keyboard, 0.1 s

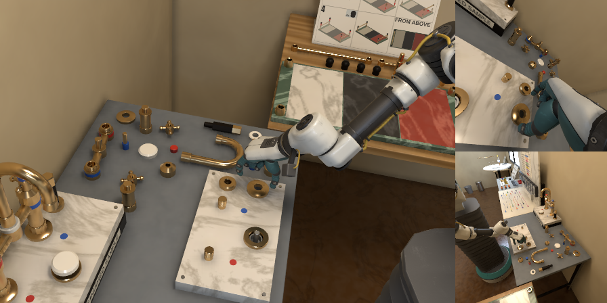R 142 855 820, 2 100 9, -91 -2 40, 47, tips 15 4 125, 15 89 125, 6 43 74, -10 40 66, -21 39 59. Base. Camera 938, 6 69 73, 100 -8 0

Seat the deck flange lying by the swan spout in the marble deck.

> a1 f1 s1 k1 x1
